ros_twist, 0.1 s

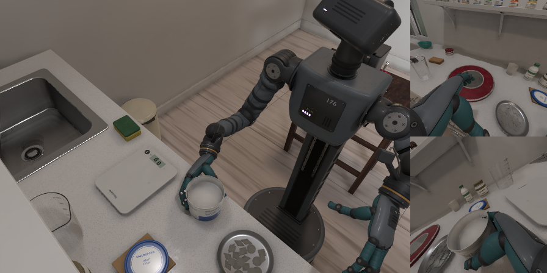R 499 -95 42, 37 85 -38, 92 -40 1, 96, tips 15 -5 124, 21 109 121, 4 107 125, -13 104 122, -28 103 103. L 439 232 198, 43 -51 -74, -76 -65 1, 96, tips 15 30 112, 21 -123 113, 4 -124 114, -13 -124 111, -29 -119 91. Camera 825 220 822, -48 -47 -74, -70 71 0

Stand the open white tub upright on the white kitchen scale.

right_twist: {linear: {x: 0.005, y: -0.009, z: 0.020}, angular: {x: 0.02, y: 0.00, z: -0.02}}
right_gripper: {position: 0.083}
right_thumb: {thumb_x: 0.000, thumb_y: 0.000, thumb_z: 0.000}
right_index: {index_x: 0.000, index_y: 0.000, index_z: 0.000}
right_middle: {middle_x: 0.000, middle_y: 0.000, middle_z: 0.000}
right_ring: {ring_x: 0.000, ring_y: 0.000, ring_z: 0.000}
right_little: {little_x: 0.000, little_y: 0.000, little_z: 0.000}
left_twist: {linear: {x: 0.000, y: 0.000, z: 0.000}, angular: {x: 0.00, y: 0.00, z: 0.00}}
left_gripper: {position: 0.096}
left_thumb: {thumb_x: 0.000, thumb_y: 0.000, thumb_z: 0.000}
left_index: {index_x: 0.000, index_y: 0.000, index_z: 0.000}
left_middle: {middle_x: 0.000, middle_y: 0.000, middle_z: 0.000}
left_ring: {ring_x: 0.000, ring_y: 0.000, ring_z: 0.000}
left_little: {little_x: 0.000, little_y: 0.000, little_z: 0.000}
